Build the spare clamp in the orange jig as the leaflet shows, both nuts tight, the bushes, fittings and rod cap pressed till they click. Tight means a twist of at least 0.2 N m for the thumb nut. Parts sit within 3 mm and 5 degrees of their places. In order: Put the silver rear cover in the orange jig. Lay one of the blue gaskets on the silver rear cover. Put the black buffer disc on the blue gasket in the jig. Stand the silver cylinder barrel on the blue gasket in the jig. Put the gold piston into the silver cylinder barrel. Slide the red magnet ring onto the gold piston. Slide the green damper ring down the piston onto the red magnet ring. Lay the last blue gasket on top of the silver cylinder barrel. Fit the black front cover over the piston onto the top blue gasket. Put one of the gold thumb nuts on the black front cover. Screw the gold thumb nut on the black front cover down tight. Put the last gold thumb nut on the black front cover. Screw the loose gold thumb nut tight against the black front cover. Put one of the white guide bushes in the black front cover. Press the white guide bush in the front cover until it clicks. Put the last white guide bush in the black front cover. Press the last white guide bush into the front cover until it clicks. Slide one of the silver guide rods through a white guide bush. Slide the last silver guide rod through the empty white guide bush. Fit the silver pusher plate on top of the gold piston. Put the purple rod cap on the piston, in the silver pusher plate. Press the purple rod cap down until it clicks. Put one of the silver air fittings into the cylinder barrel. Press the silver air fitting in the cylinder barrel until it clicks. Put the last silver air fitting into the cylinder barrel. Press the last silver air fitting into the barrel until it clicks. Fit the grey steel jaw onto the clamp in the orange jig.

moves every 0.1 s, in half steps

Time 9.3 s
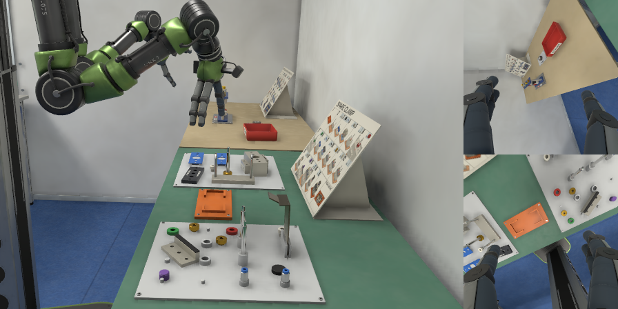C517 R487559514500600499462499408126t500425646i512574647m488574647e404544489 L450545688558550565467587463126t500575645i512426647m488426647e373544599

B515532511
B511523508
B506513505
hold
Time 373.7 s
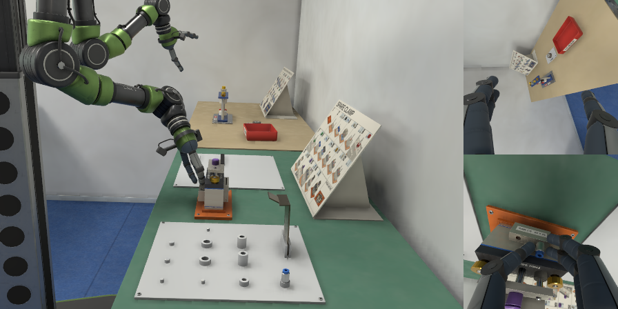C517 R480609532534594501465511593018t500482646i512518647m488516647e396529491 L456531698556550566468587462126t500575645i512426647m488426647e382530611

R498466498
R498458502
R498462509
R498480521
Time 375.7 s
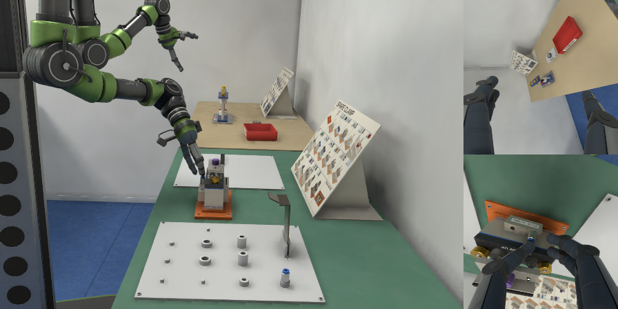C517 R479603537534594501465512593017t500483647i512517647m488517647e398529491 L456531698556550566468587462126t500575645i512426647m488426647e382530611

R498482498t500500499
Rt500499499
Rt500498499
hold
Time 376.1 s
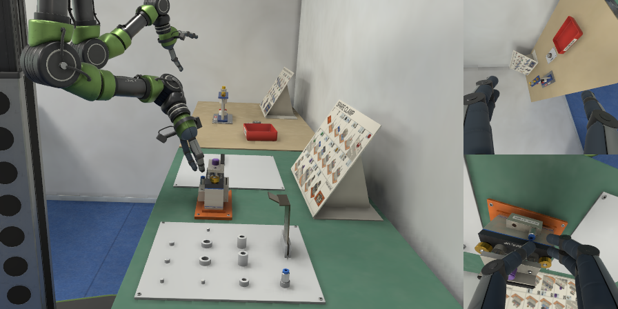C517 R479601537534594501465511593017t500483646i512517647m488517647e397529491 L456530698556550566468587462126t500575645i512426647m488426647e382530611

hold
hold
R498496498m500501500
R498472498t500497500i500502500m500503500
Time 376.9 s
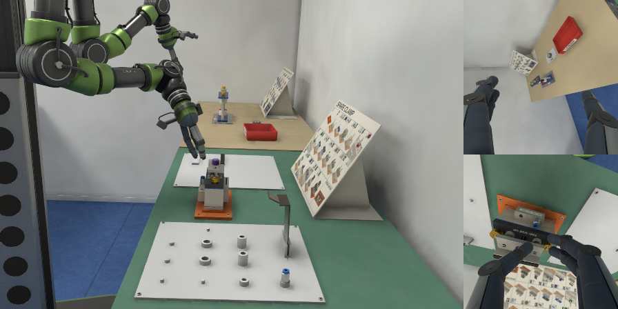C517 R480589535534594502465511593023t500479646i512519647m488520647e395528489 L456531698556550566468587462126t500575645i512426647m488426647e381530611

R533414415500504498500
R545454390
R548488375497504496500
R551516369497506496500
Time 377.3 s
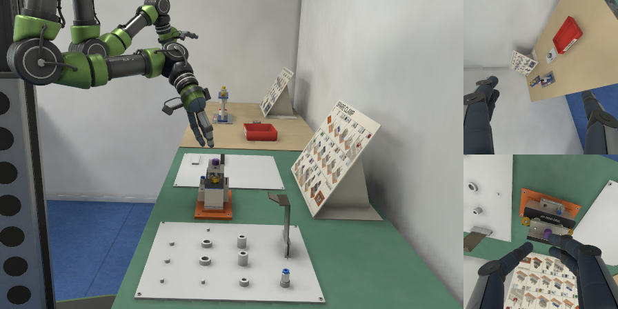C517 R486579520534594501467511594023t500479646i512519647m488520647e388527490 L456531698556550566468587462126t500575645i512426647m488426647e382530611

R551532367497506494500
R551540367497506494500
R551542367
R551542367497504494500
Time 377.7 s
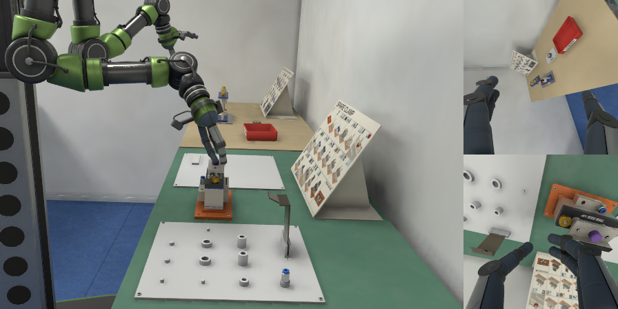C517 R495584499536593500470512595023t500479646i512519647m488520647e386527496 L456531698556550566468587462126t500575645i512426647m488426647e382530611

R553542366497506494500
R553542366
R553542366497506496500
R553542366497506496500
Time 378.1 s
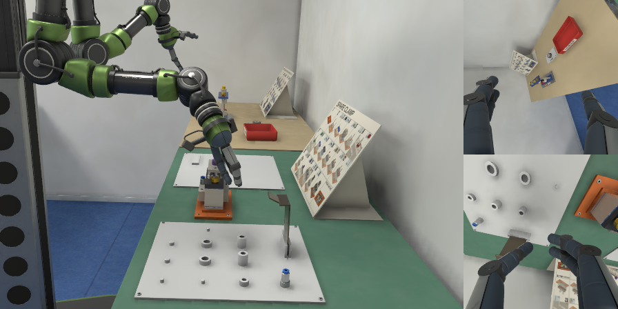C517 R504591478538593498472513595023t500479646i512519647m488520647e393529503 L456531698556550566468587462126t500575645i512426647m488426647e382530611

R553540366
R553540366499504496500
R551540367499504494500
R551542369499506494500
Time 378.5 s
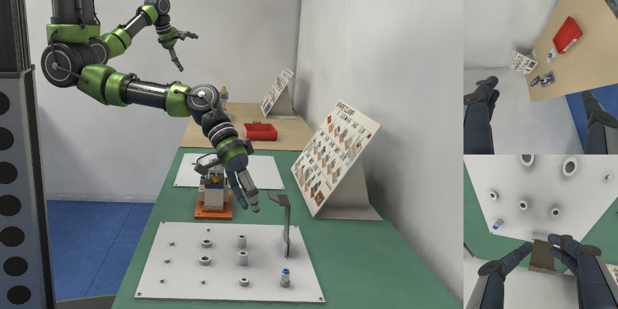C517 R513597457539592497474514596023t500479646i512519647m488520647e406530502 L456531698556550566468587462126t500575645i512426647m488426647e381530611

R551542369497506496500
R553540368497506496500
R552540375
R541540399499504496500
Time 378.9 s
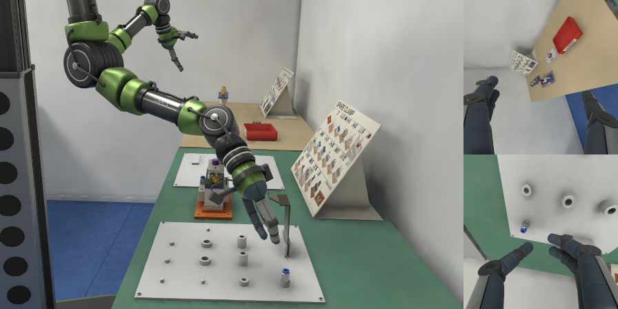C517 R521604436541591495477515596023t500479646i512519647m488520647e422528493 L456530698556550566468587462126t500575645i512426647m488426647e381530611

R527538428
R513526461
hold
hold
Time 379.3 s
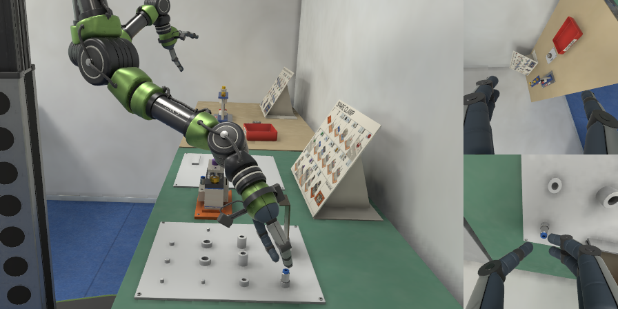C517 R525609426542591495479515596023t500479646i512519647m488520647e430526487 L456530698556550566468587462126t500575645i512426647m488426647e381530611

R498500500
hold
hold
hold
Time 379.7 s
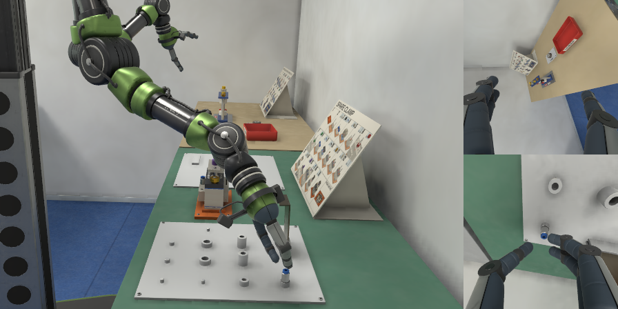C517 R525610426542591495479516596023t500479646i512519647m488520647e431526487 L456530698556550566468587462126t500575645i512426647m488426647e381530611

hold
hold
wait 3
R498522502
R499544504
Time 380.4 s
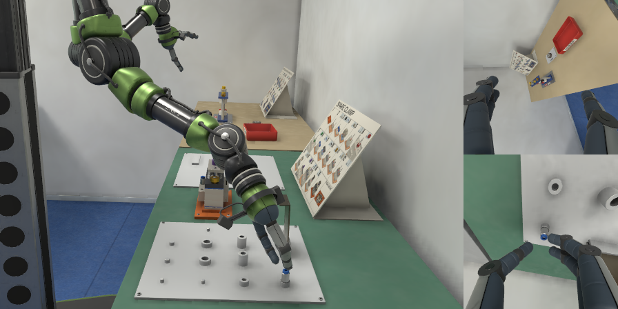C517 R525611426542591495479516597023t500479646i512519647m488520647e431526487 L456530698556550566468587462126t500575645i512426647m488426647e381530611

R499554504
R499550504
R498534502
hold
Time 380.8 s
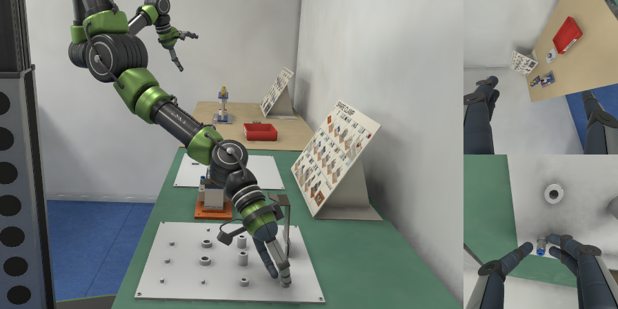C517 R525619427542591495479516596023t500479646i512519647m488520647e436524484 L456530698556550566468587462126t500575645i512426647m488426647e381530611

hold
hold
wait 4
R498498502
hold
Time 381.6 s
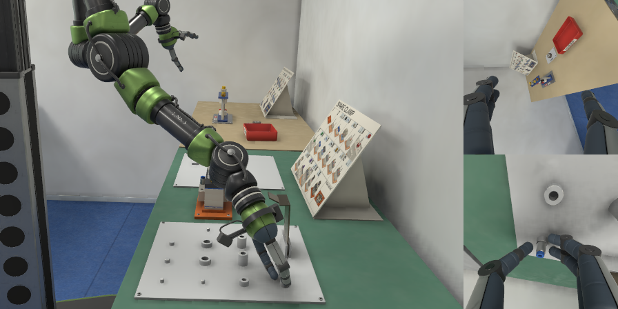C517 R525619427542591495479516596023t500479646i512519647m488520647e436523484 L456530698556550566468587462126t500575645i512426647m488426647e381530611

hold
Rt500507500m500490500
hold
hold
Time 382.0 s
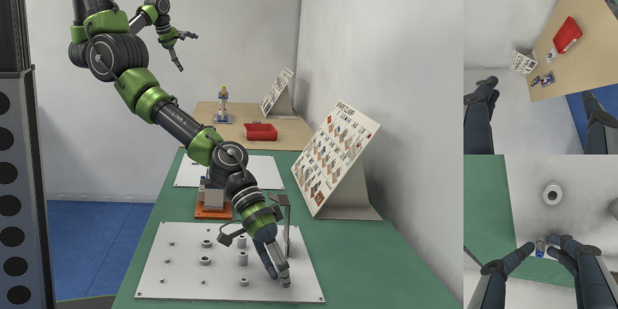C517 R525619427542591495479516596016t500484646i512519647m488514647e436524484 L456530698556550566468587462126t500575645i512426647m488426647e381530611

hold
Rm500495499
Rt500503499m500493498
Rt500504499m500492497
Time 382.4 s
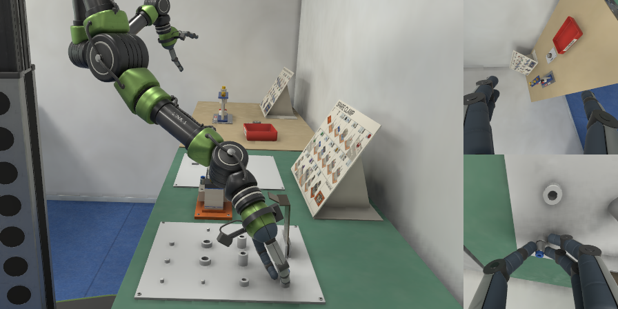C517 R525619427542591495479516596013t500485646i512519647m488511647e436524484 L456530698556550566468587462126t500575645i512426647m488426647e381530611

Rm500491497
Rt500506498m500490496
hold
hold
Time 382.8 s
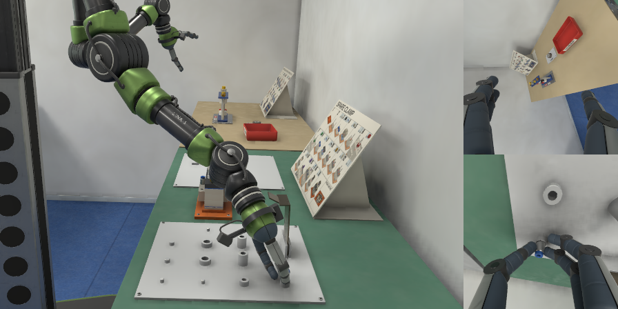C517 R525619427542591495479516596013t500485646i512519647m488510647e436524484 L456530698556550566468587462126t500575645i512426647m488426647e381530611

R500476500
R502454500
R518424501
R537402501
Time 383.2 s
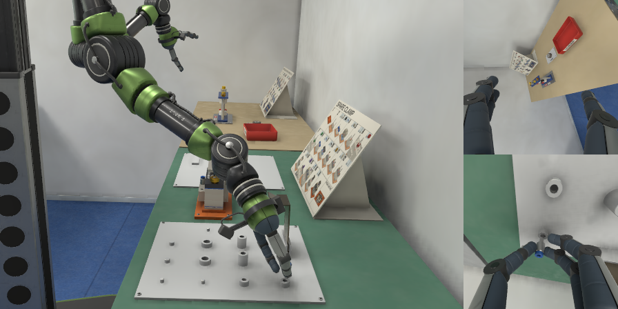C517 R526614427542591494479516597012t500485646i512519647m488510647e434525486 L456530698556550566468587462126t500575645i512426647m488426647e381530611

R554384506
R558374516
R544374539500498500500
R520378565
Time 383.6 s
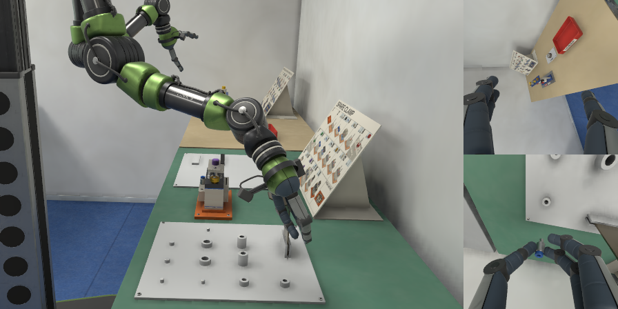C517 R534597428542591494479516596012t500485646i512519647m488510647e433525488 L456530698556550566468587462126t500575645i512426647m488426647e381530611

R484400590500496498500
R457420608
R434444618500494498500
R423456622501494496500
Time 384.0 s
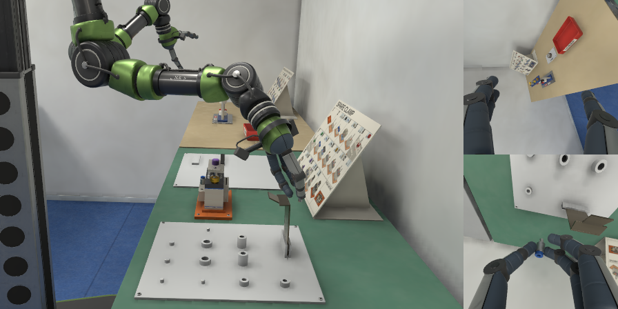C517 R531580445543590495477517596012t500485646i512519647m488510647e422529496 L456530698556550566468587462126t500575645i512426647m488426647e381530611

R417466623
R415468623502496498500
R415470623500494498500
R414470621500494498500
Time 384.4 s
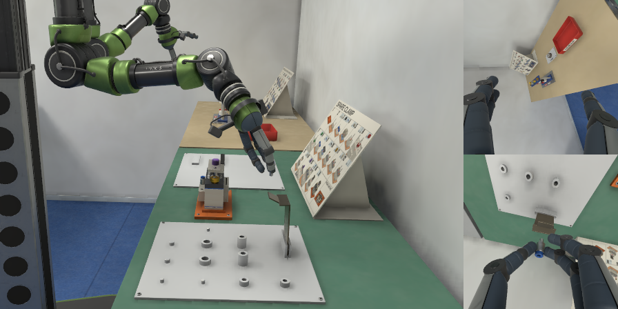C517 R518575465544589496475517595012t500485646i512519647m488510647e404530502 L456531698556550566468587462126t500575645i512426647m488426647e381530611

R414472621502494498500
R416470621502494498500
R416472621502494498500
R416470621501496496500
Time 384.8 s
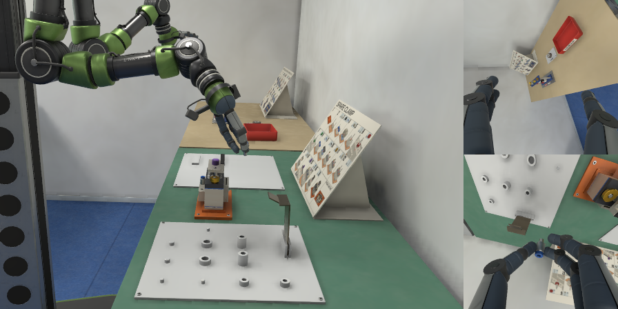C517 R506571482546589497472517595012t500485646i512519647m488510647e388528501 L456531698556550566468587462126t500575645i512426647m488426647e381530611

R416472621501496496500
R416474621501494496500
R416484621
R418502619502494498500
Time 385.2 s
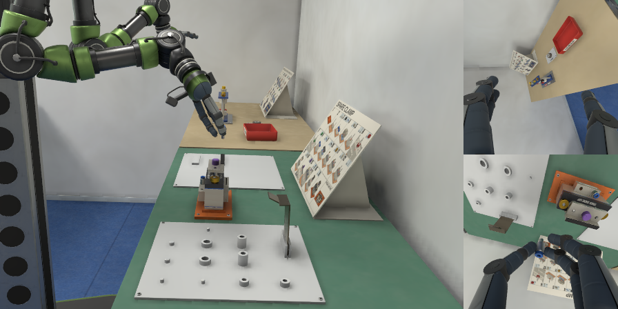C517 R491566505548588498470518594012t500485646i512519647m488510647e379525490 L456531698556550566468587462126t500575645i512426647m488426647e382530611

R426540605
R439578588500496498500
R458614559
R476636535
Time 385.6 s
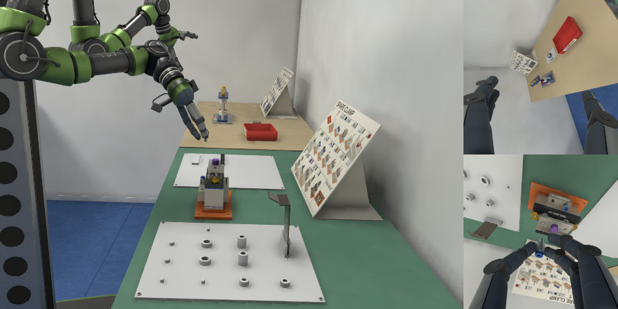C517 R481575520549587499469519593012t500485646i512519647m488510647e383525481 L456531698556550566468587462126t500575645i512426647m488426647e382530611

R488646514
R493644505
R496622501
R496596499
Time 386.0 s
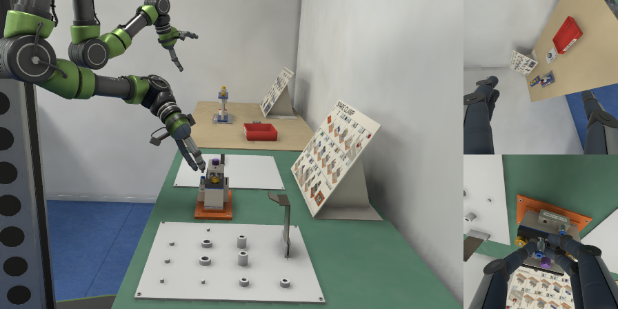C517 R480596522549587499468519593012t500485646i512519647m488510647e387526483 L456531698556550566468587462126t500575645i512426647m488426647e382530611

R498558498
hold
R498510498
hold
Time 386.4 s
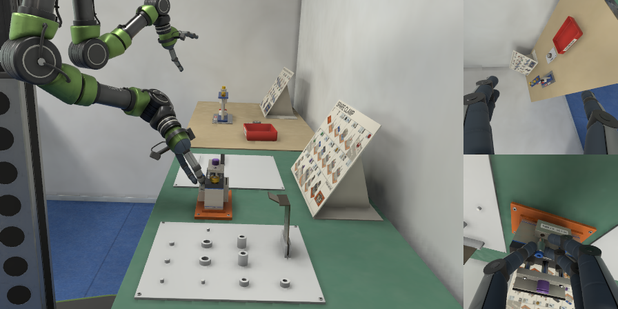C517 R480605522549587499468519593012t500485646i512519647m488510647e389527484 L456531698556550566468587462126t500575645i512426647m488426647e382530611

hold
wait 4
R498504500498500500500
R498508500
hold
